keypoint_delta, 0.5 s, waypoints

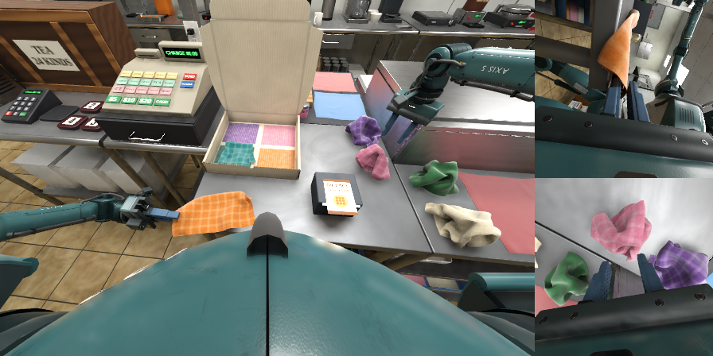R 401 361 455, 0 100 0, -63 0 77, 40. L -262 471 226, 99 7 -9, 7 -100 -1, 11. Base. Head 0 52. Camera 495, 0 79 62, 100 0 0

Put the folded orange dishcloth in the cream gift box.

L500501494499511499501489499 B500500500 E499500
